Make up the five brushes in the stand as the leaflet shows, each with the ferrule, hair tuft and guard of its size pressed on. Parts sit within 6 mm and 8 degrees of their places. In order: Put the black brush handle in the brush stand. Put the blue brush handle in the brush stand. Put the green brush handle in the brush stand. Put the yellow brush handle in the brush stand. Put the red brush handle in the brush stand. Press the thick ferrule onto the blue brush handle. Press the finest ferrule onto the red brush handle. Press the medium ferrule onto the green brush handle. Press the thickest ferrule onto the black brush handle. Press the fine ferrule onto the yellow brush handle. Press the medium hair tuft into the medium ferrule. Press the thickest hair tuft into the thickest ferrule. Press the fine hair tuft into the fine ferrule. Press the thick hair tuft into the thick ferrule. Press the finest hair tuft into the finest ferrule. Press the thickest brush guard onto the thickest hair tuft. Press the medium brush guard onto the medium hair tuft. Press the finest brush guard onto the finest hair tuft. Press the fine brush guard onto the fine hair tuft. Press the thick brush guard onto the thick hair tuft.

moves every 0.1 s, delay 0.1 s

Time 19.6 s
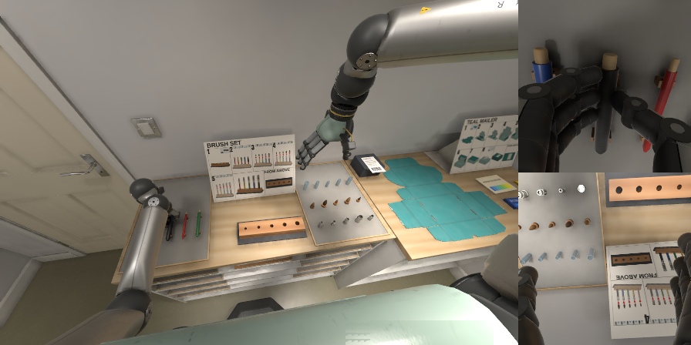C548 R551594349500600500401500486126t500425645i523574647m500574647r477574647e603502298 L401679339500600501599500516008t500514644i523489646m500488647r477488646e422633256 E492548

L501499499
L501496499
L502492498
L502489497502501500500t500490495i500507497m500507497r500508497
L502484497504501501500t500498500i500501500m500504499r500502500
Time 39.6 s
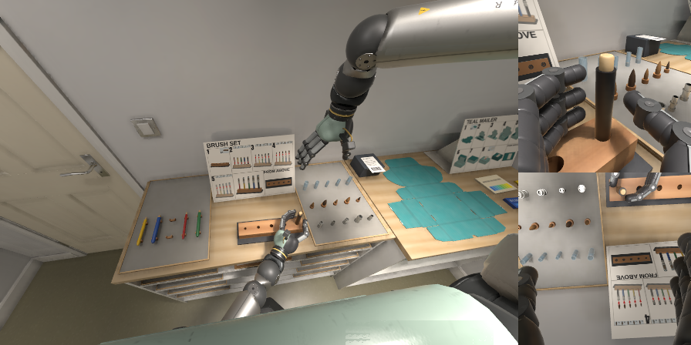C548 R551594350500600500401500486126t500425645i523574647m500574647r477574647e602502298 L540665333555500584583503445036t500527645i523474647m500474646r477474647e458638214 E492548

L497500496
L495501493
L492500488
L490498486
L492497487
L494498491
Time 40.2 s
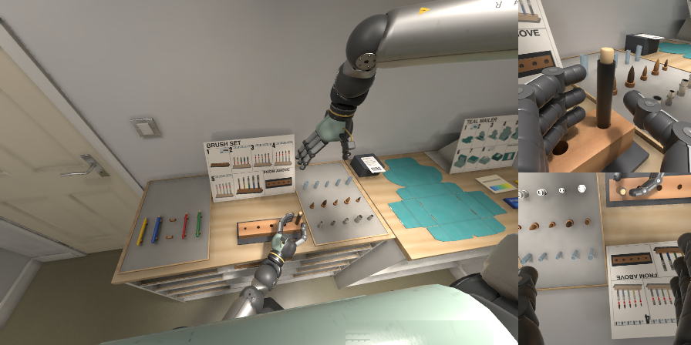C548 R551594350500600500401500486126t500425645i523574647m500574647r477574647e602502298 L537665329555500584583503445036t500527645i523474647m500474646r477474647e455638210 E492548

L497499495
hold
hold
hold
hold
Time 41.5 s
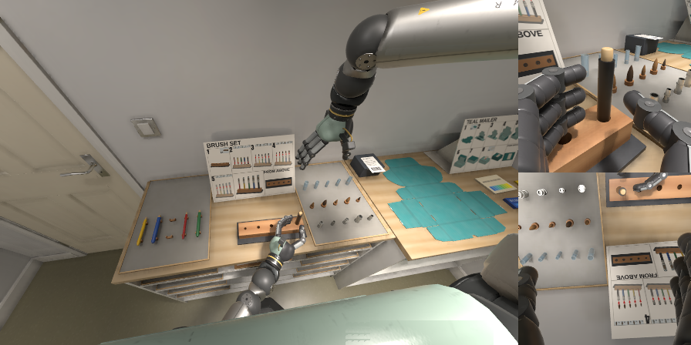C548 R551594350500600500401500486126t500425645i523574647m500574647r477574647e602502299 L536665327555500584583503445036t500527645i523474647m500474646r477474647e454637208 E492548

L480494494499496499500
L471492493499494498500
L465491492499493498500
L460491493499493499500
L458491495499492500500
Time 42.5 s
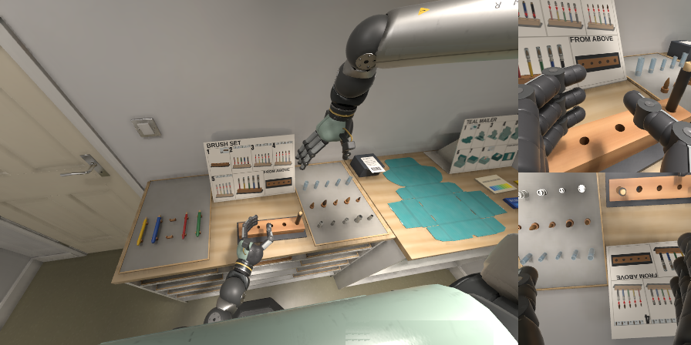C548 R551594350500600500401500486126t500425645i523574647m500574647r477574647e602502299 L500657325535503593593499465036t500527645i523474647m500474646r477474647e444632190 E492548

L456493504498493501500e487497494
L457494505497493501500
L457496506497492501500
L457498508497491501500
L457499509496491501500
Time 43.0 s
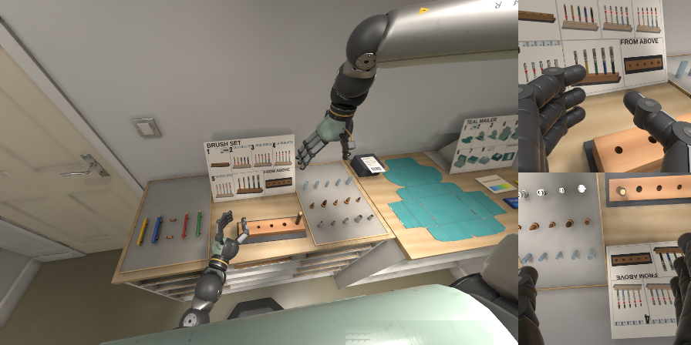C548 R551594350500600500401500486126t500425645i523574647m500574647r477574647e602502299 L476654328523509597597500477036t500527645i523474647m500474646r477474647e438630186 E492548

L456500509495490500500
L456500510493489500500
L456500511492487500500
L455499514491486499500
L455500516489486498500
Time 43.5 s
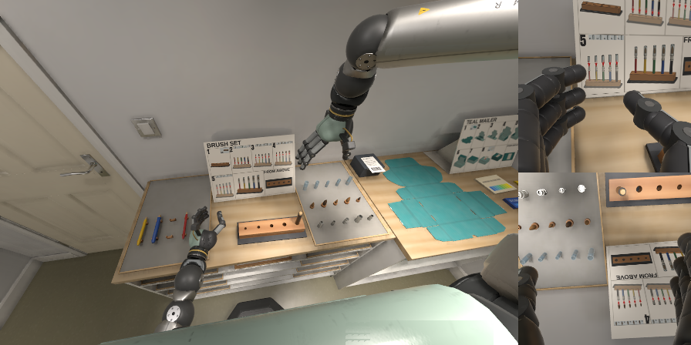C548 R551594350500600500401500486126t500425645i523574647m500574647r477574647e602502299 L452655334503520598600499497036t500527645i523474647m500474646r477474647e439631188 E492548

L455500516488486498500
L455500515487486498500e507512529
L457501514486487498500
L457501513486488498500
L460501510486489497500
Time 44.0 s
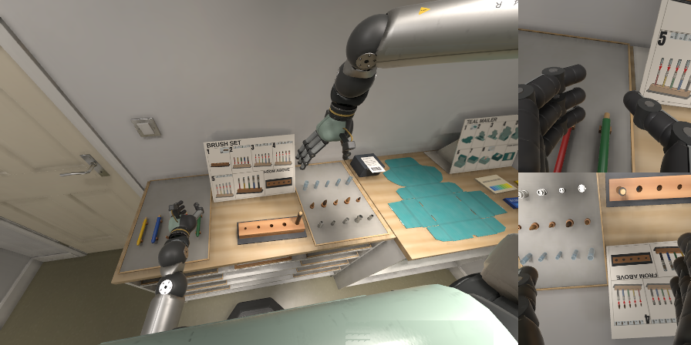C548 R551594350500600500401500486126t500425645i523574647m500574647r477574647e602502298 L427656342480542589597498523036t500527645i523474647m500474646r477474647e443637201 E492548

L463502508487491497500
L467502504487493497500
L470503501487495497500
L473504498487498496500
L475505496487501496500
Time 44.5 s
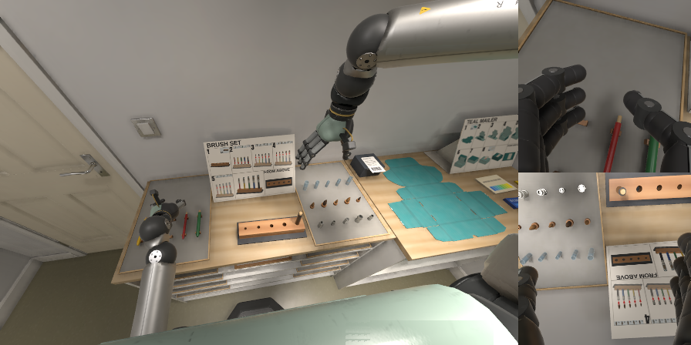C548 R551594350500600500401500486126t500425645i523574647m500574647r477574647e602502298 L407658346471564571593500538036t500527645i523474647m500474646r477474647e441640218 E492548

L475507495486503496500
L476508494486504495500
L478509493486504495500
L480511492485505495500
L482512493485506495500
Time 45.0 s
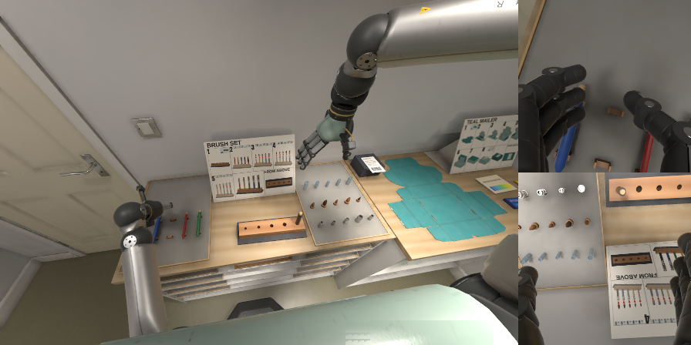C548 R551594350500600500401500486126t500425645i523574647m500574647r477574647e602502298 L394662343481582554594501533036t500527645i523474647m500474646r477474647e445640234 E492548

L485512494485506495500
L488511494485505496500
L491512494484505496500
L495513495484505496500
L498513497484504496500
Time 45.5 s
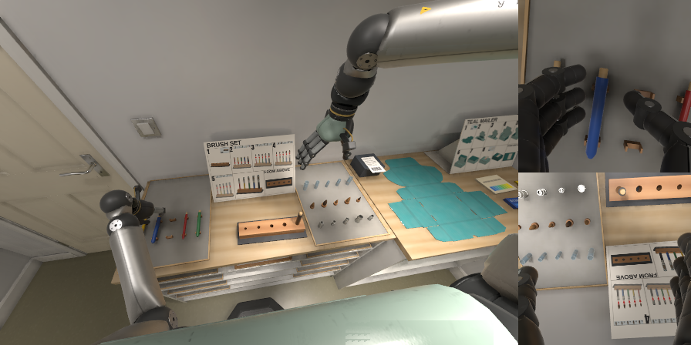C548 R551594349500600500401500486126t500425645i523574647m500574647r477574647e603502298 L388670339493595529598500522036t500527645i523474647m500474646r477474647e438638248 E492548

L500514497484504497500
L500514498485504497500
L500512498489502498500
L499510498495501499500
L500509498498500500500
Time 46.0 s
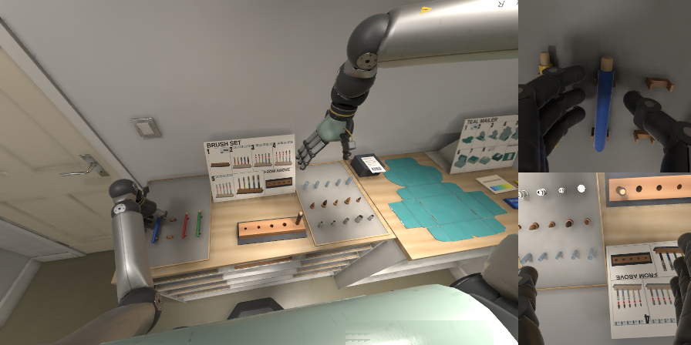C548 R551594349500600500401500486126t500425645i523574647m500574647r477574647e603502298 L387678338500600502599500515036t500527645i523474647m500474646r477474647e428634257 E492548

L500506499499500500500
L500504499
L499502499
hold
L500500499
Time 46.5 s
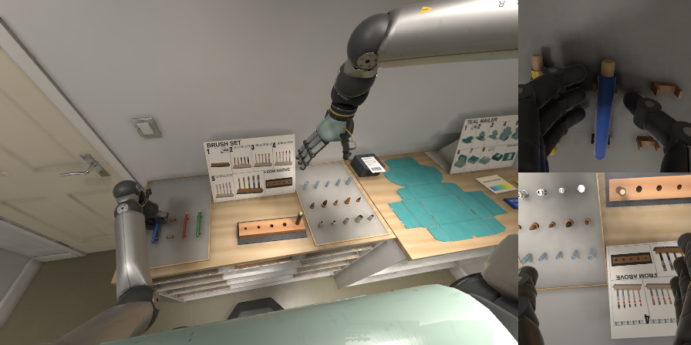C548 R551594349500600500401500486126t500425645i523574647m500574647r477574647e603502298 L387681337500600500599500515036t500527645i523474647m500474646r477474647e427634257 E492548

hold
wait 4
L501499500
hold
hold
hold
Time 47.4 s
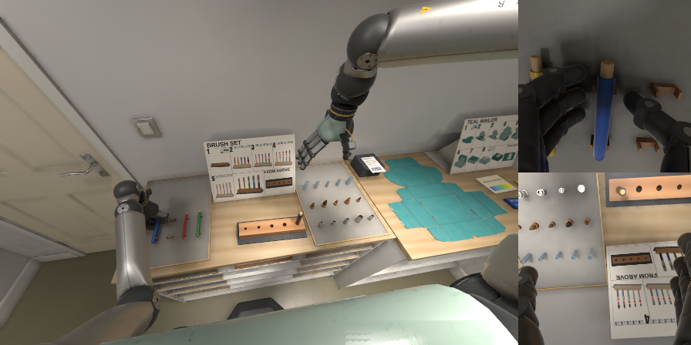C548 R551594349500600500401500486126t500425645i523574647m500574647r477574647e603502298 L387681338500600500599500515036t500527645i523474647m500474646r477474647e427634257 E492548

L500499498t500497500i500504500m500503500r500504500
L500498497t500496500i500506500m500505500r500505500
L500498496t500496500r500505500
L500498497t500496500i500506500m500505500r500505500
Lt500496500i500506500m500504500r500505500
Lt500496500i500506500m500504500r500505500
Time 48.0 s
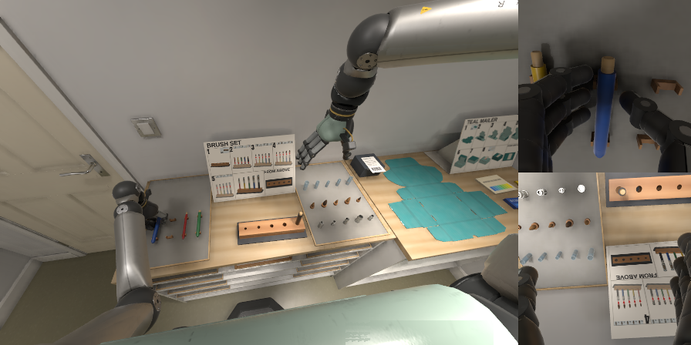C548 R551594349500600500401500486126t500425645i523574647m500574647r477574647e603502298 L387681337500600500599500515026t500523644i523481647m500480646r477480647e427634256 E492548

Lt500496501i500506500m500504501r500505500
Lt500496501i500506500m500504501r500505500
Lt500496500i500501499m500505500r500505500
L500499498t500495500m500506499r500506500
Lt500494499i500500499m500506499r500500499
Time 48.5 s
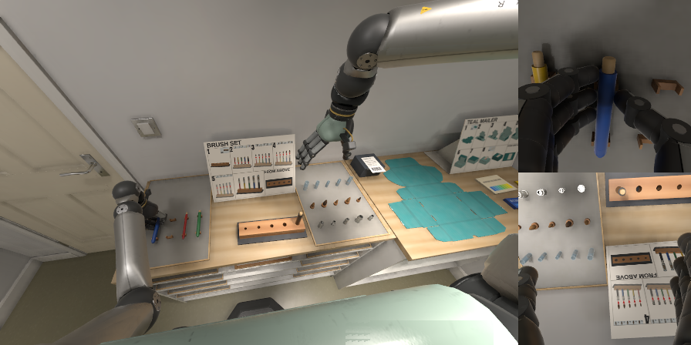C548 R551594349500600500401500486126t500425645i523574647m500574647r477574647e603502298 L387681337500600500599500515015t500518645i523486647m500486647r477486647e427634257 E492548

Lt500499499m500501499r500502499
Lt500491496i500506498m500505498r500506497
Lt500483492i500510496m500509496r500512496
Lt500477489i500513495m500513495r500514495
hold
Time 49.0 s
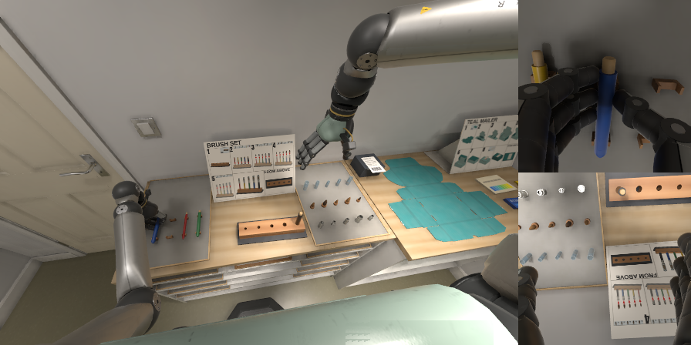C548 R551594349500600500401500486126t500425645i523574647m500574647r477574647e603502298 L387681337500600500599500515011t500516644i523487646m500487646r477487647e427634256 E492548

Lt500479490
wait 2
Le502498505
hold
Le504497508
hold
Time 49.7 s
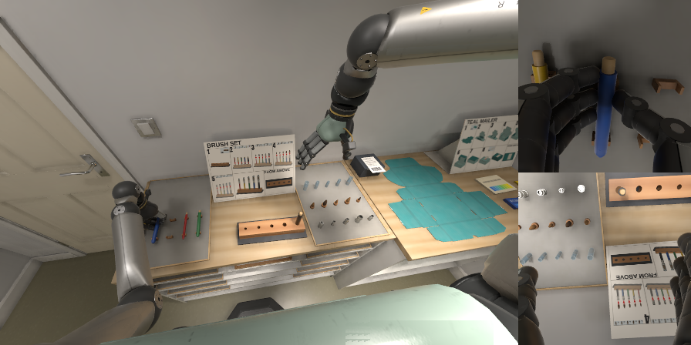C548 R551594349500600500401500486126t500425645i523574647m500574647r477574647e603502298 L387681337500600500599500515010t500515644i523487646m500487646r477488647e428634257 E492548

Le503497510
Le502496512
Le501495512
Le499494512
Le499494512
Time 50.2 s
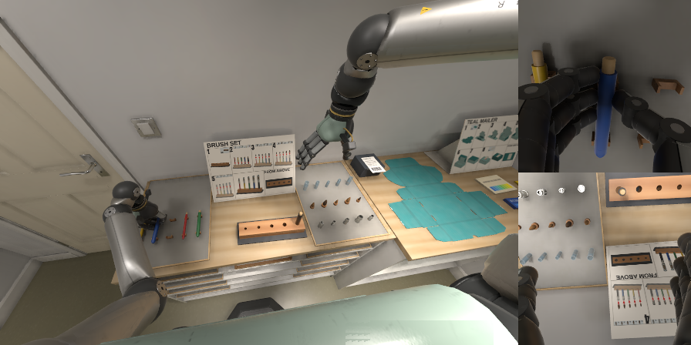C548 R551594349500600500401500486126t500425645i523574647m500574647r477574647e603502298 L387681337500600500599500515010t500515644i523487646m500487646r477488647e430632262 E492548

Le498494513
Le498493513
Le497492514
hold
L500498499
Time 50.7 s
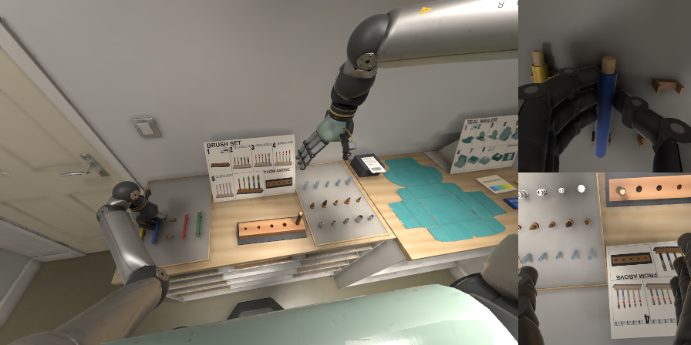C548 R551594349500600500401500486126t500425645i523574647m500574647r477574647e603502298 L387681336500600500599500515010t500515644i523487646m500487646r477488647e431629268 E492548

L500497499
L500494499
L500491500501500500500
L500489500503500501500
L500487500508499501500
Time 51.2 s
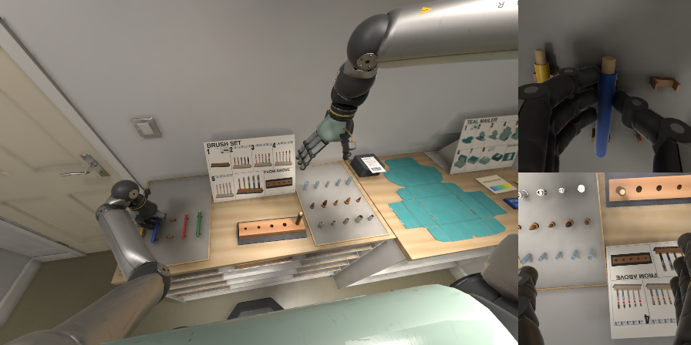C548 R551594349500600500401500486126t500425645i523574647m500574647r477574647e603502298 L387679337500600500599500515010t500515644i523487646m500488646r477488647e432629270 E492548

L501485499514500502500
L500483500517500503500
L500484501517500503500
L501485503517501502500i500511496r500514494
L503486503516503501500
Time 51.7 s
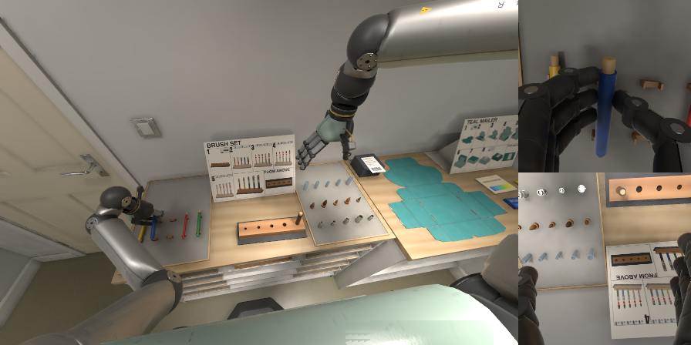C548 R551594349500600500401500486126t500425645i523574647m500574647r477574647e603502298 L387671338496597525599500515010t500515644i523487646m500488646r477488647e440632265 E492548

L506487504515504501500
L508487505515505501500e506503492
L511487505515506500500
L513487505515508500500
L515488505514508500500e503505486
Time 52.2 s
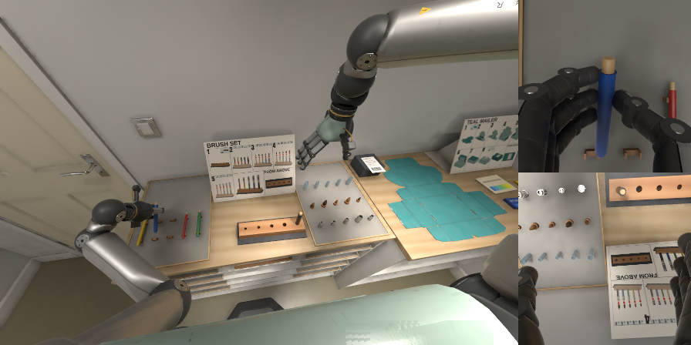C548 R551594349500600500401500486126t500425645i523574647m500574647r477574647e603502298 L391664342497585552600499507010t500515644i523487646m500488646r477488647e446634260 E492548

L516489505514508500500e497508478
L517489505514509500500e495509475
L518491505514509499500e497508475
L519491504514508499500e499507475
L520492503513507499500e501506475
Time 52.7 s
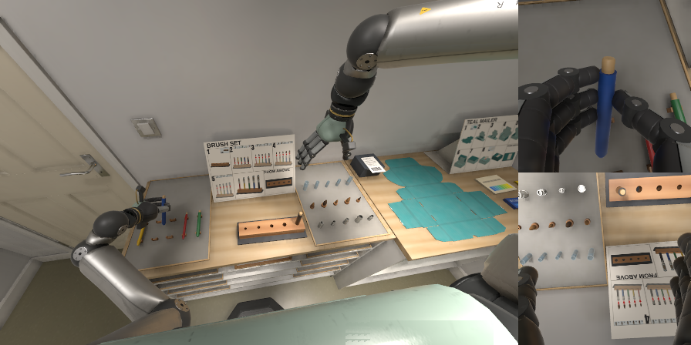C548 R551594349500600500401500486126t500425645i523574647m500574647r477574647e603502298 L400658346507569572600499491010t500515644i523487646m500488646r477488647e447637250 E492548

L522493502513507498500e503505476
L524493500513506498500e505503476
L526493499513506498500e507503474
L529492498513506497500e505502472
L534493497513506496500e506501469
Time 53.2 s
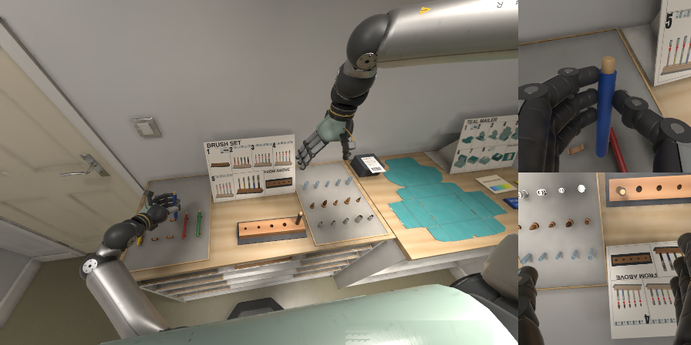C548 R551594349500600500401500486126t500425645i523574647m500574647r477574647e602502298 L413654348518550585598500478010t500515644i523487646m500488646r477488647e449640235 E492548

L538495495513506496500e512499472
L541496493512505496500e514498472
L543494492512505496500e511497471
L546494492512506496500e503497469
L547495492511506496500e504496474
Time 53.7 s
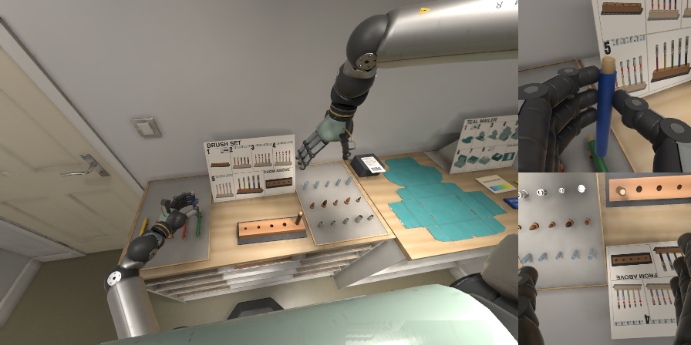C548 R551594350500600500401500486126t500425645i523574647m500574647r477574647e602502298 L435650346530528591595500468010t500515644i523487646m500488646r477488647e454639219 E492548

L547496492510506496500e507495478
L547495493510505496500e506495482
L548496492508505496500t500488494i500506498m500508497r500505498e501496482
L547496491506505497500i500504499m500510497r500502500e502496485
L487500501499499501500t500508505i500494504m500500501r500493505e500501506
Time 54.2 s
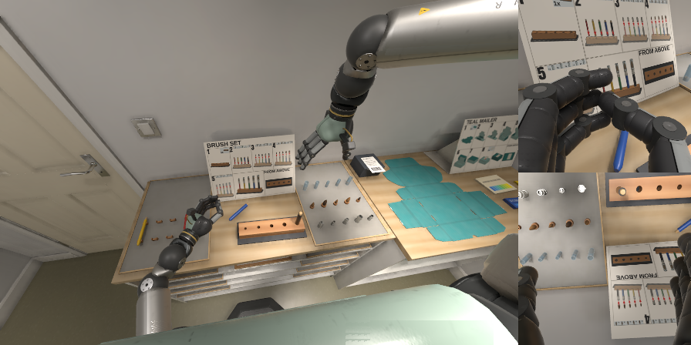C548 R551594350500600500401500486126t500425645i523574647m500574647r477574647e602502298 L461648342541509591591500459000t500503640i523498642m500491645r477501641e457637206 E492548

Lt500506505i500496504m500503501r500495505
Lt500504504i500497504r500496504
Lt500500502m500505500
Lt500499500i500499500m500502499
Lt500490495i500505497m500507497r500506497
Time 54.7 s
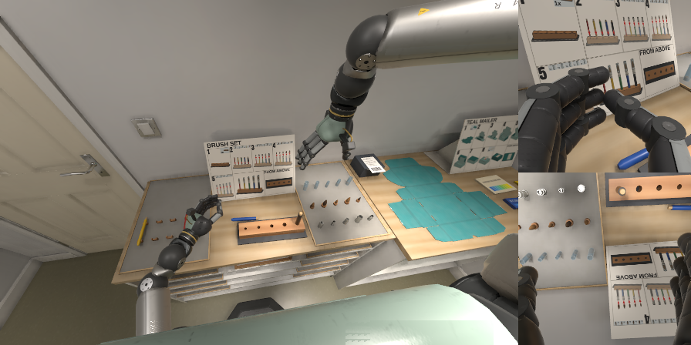C548 R551595350500600500401500486126t500425645i523574647m500574647r477574647e602502298 L458648343540510591591500460000t500508644i523495647m500492647r477496646e457637208 E492548

L500499499499500500500
L500500500498500500500t500505500i500491501m500493500r500490501
L502501502496502501500t500529503i500470504m500474501r500467504
L505502505493504503500t500536503i500463503m500468501r500462503
L507502507491505505500t500534501i500473501m500474500
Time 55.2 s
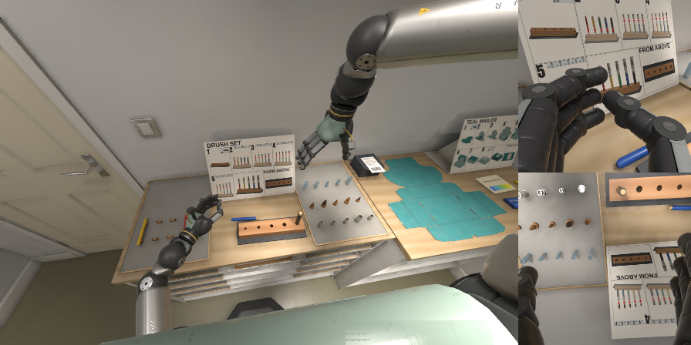C548 R551594350500600500401500486126t500425645i523574647m500574647r477574647e602502299 L459648344541514590591499459009t500512644i523488647m500485647r477488647e456637209 E492548

L509502508489506505500t500523499i500479498m500481498r500479498
L509503509488507506500
L510503509487508507500t500507499i500493499m500494499r500493499
L509503508487508507500
L509504507488508507500
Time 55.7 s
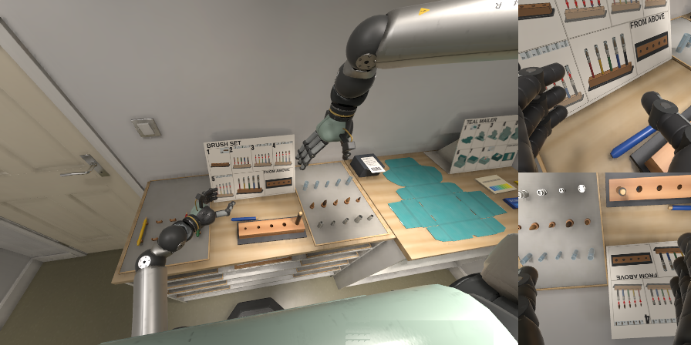C548 R551595350500600500401500486126t500425645i523574647m500574647r477574647e602502298 L464651348549536579585499448074t500546645i523455647m500455646r477455647e447640220 E492548

L510504507489508507500
L510504506490508508500
L510505505490508508500
L510505505490508508500e476494538
L509505504491509509500e470490538
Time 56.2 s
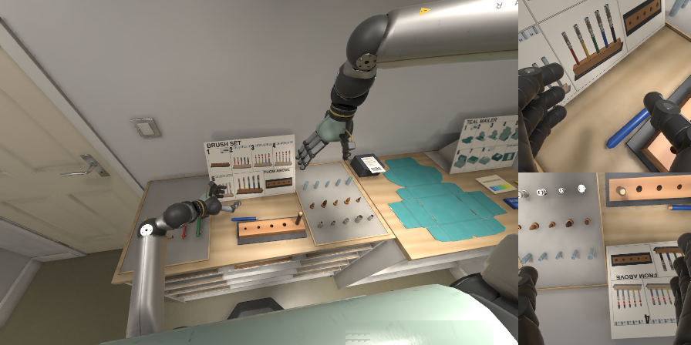C548 R551594349500600500401500486126t500425645i523574647m500574647r477574647e602502298 L470654352552558562577499436075t500547645i523455647m500454646r477455647e437640237 E492548

L508505503492509509500e470488537
L509504502493509508500e474486536
L510505501494510508500e478484535
L511505500494510509500e481481536
L511505500494510509500e486480537
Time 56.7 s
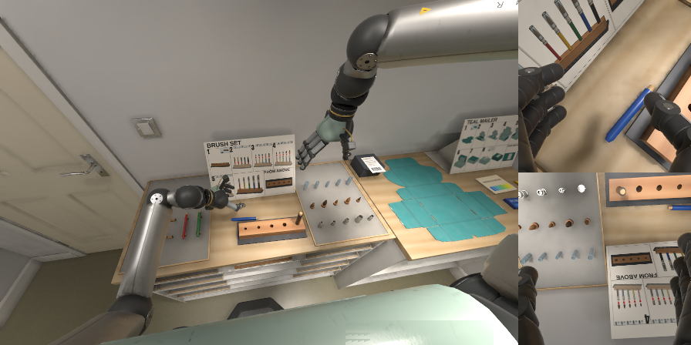C548 R551594349500600500401500486126t500425645i523574647m500574647r477574647e603502298 L475658354551574544565501424076t500547645i523455647m500454646r477454647e422633256 E492548

L512504500494511509500e488477539
L512503500494512509500e487473540
L511504500495512509500e486468540
L511505499495512510500e490466539
L510506499495511510500e497465538
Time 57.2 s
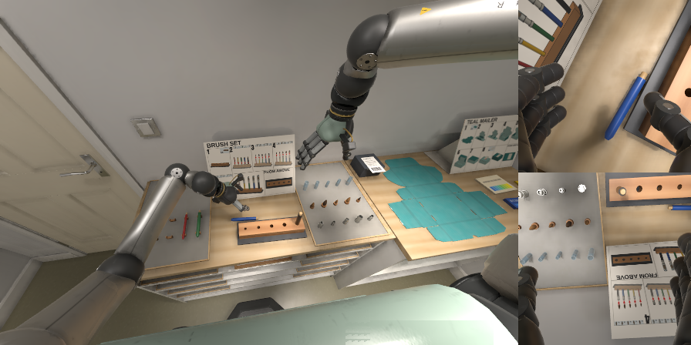C548 R551594349500600500401500486126t500425645i523574647m500574647r477574647e602502298 L482661354544586526548502412076t500547645i523455647m500454646r477454647e414620276 E492548

L510505499495511510500e503465537
L509506499495511510500e509467534
L508507499495511510500e514468531
L506507499496510511500e518471527
L505508498497509511500e521474524
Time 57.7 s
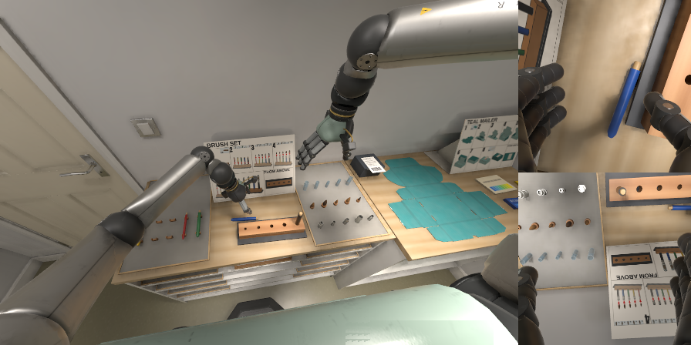C548 R551594349500600500401500486126t500425645i523574647m500574647r477574647e603502298 L486666353529595509529500404076t500547645i523455647m500454646r477454647e416602294 E492548

L504510498497509511500e524478520
L503512499497509511500
L502514499498508511500e528486513
L501516498499506510500e525486510
L499514499500505508500
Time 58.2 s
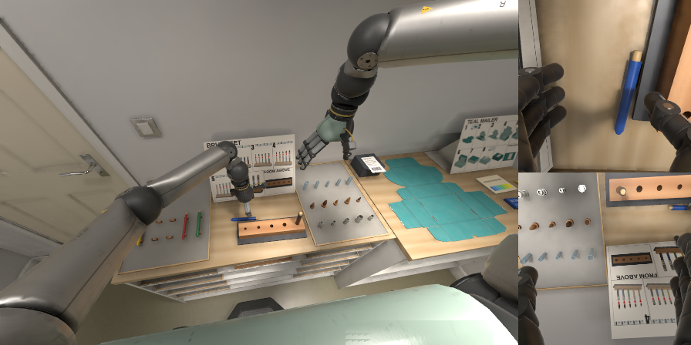C548 R551594349500600500401500486126t500425645i523574647m500574647r477574647e602502297 L488672353509600500512499401076t500547645i523455647m500454646r477454647e429591304 E492548

L499510499500503505500e516492505
L499506498500502503500
hold
L499500498
hold
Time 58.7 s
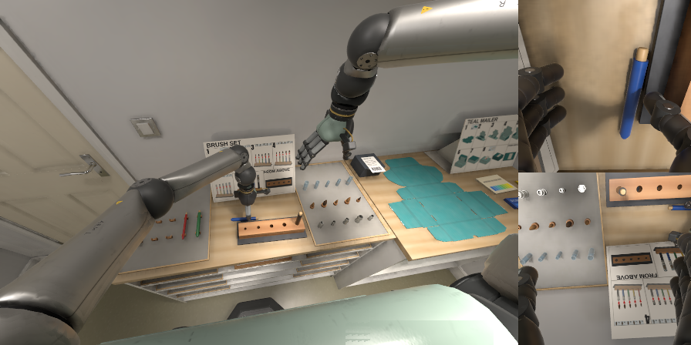C548 R551594349500600500401500486126t500425645i523574647m500574647r477574647e602502297 L488677353500600499507499400076t500547645i523455647m500454646r477454647e436588306 E492548

hold
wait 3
L498499498
hold
hold
hold
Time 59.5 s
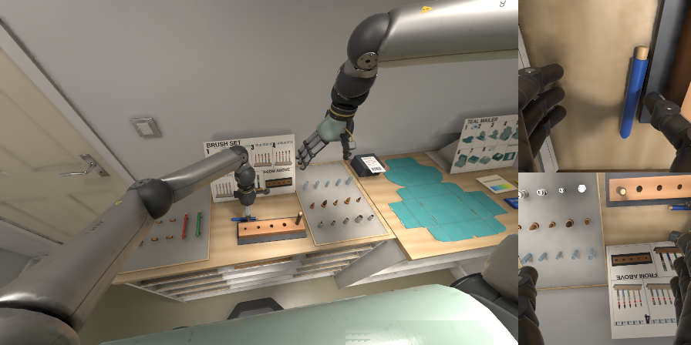C548 R551594349500600500401500486126t500425645i523574647m500574647r477574647e602502297 L487678353500600499507499400076t500547645i523455647m500454646r477454647e435588306 E492548

L500500498
L500502498e503497501
L499503497
L499504498e503496502
L500505497
L500504499
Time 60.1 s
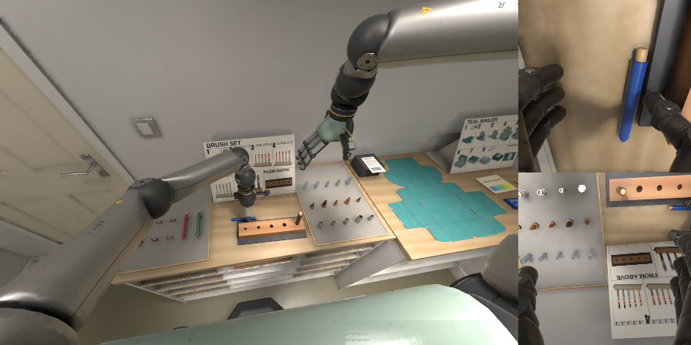C548 R551594349500600500401500486126t500425645i523574647m500574647r477574647e602502298 L488680352500600499507499400076t500547645i523455647m500454646r477454647e435588306 E492548

L499505499
L499504499
L499503498
L499502498
L499501499
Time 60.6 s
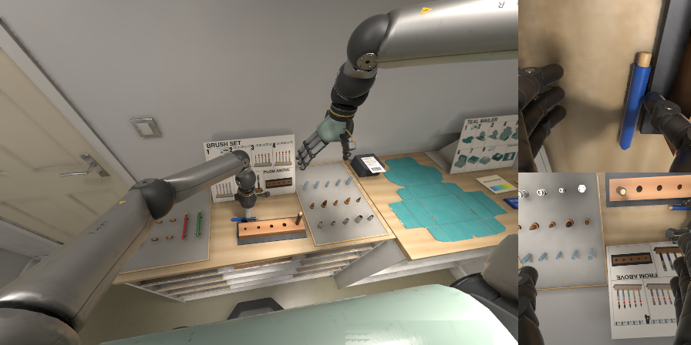C548 R551594349500600500401500486126t500425645i523574647m500574647r477574647e602502297 L488682352500600499507499400076t500547645i523455647m500454646r477454647e436588306 E492548

L499499499
hold
hold
hold
L499499498
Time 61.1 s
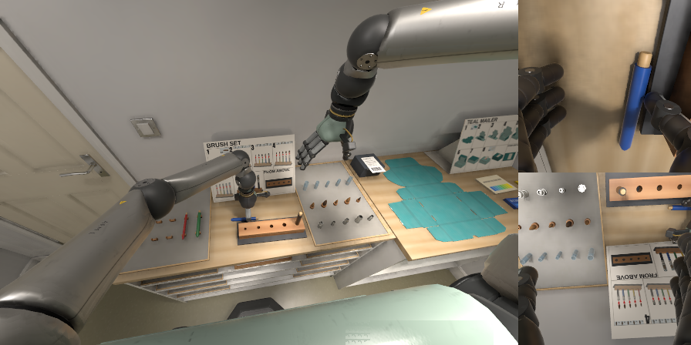C548 R551594349500600500401500486126t500425645i523574647m500574647r477574647e602502298 L488682352500600499507499400076t500548645i523455647m500454646r477454647e436588306 E492548

hold
Lt500503500i500496500m500497500r500497500
L499498499t500508500i500493500m500493500r500493500
L499496499t500512500i500490500m500490500r500490500
L499493499t500511500i500491500m500490500r500490500
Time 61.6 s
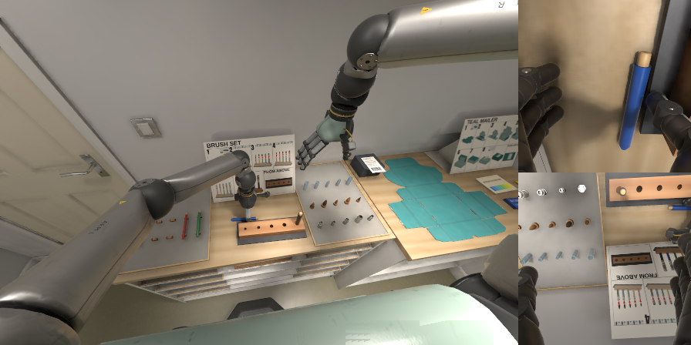C548 R551594349500600500401500486126t500425645i523574647m500574647r477574647e602502298 L488682352500600499507499400084t500552645i523450647m500450647r477450647e436588306 E492548

L499486499501499499500t500506500e495492503
L497478499501499496500t500503500m500497500
L496475498501497491500
L493476498501495488500
L492480497502494487500
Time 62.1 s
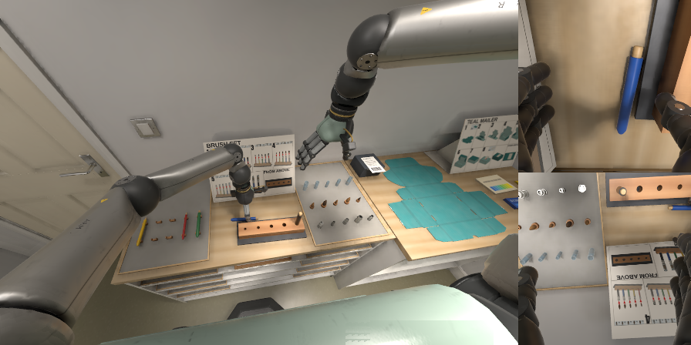C548 R551594349500600500401500486126t500425645i523574647m500574647r477574647e602502297 L487673352509600501510500401099t500559645i523443647m500442647r477442647e428586306 E492548

L493485497503493487500
L494489497503492487500
L494490497503492487500
L494491497504491487500
L494492497505490488500
